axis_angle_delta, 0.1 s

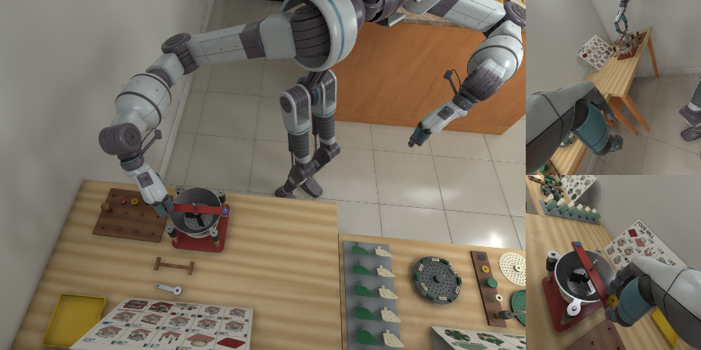R 41 -813 187, 0 -1 -100, 99 -16 0, 24, tips 21 35 153, 33 80 155, 9 80 155. L 414 23 226, -2 -2 -100, 2 100 -2, 23, tips 21 -28 153, 22 -88 154, 9 -54 93. Base. Camera 552 -855 1113, -36 34 -87, 64 77 3

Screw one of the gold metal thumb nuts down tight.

right position: 0.0 0.1 0.0; rotation: 0.07 -0.02 -1.00 7.0; gripper: 2.0; thumb: 0.0 0.2 0.0; index: 0.1 0.0 0.0; middle: 0.0 -0.1 0.0
left position: 0.0 0.0 0.0; gripper: 2.3; thumb: 0.0 0.0 0.0; index: 0.0 0.0 0.0; middle: 0.0 0.0 0.0
base: 0.0 0.0 0.0
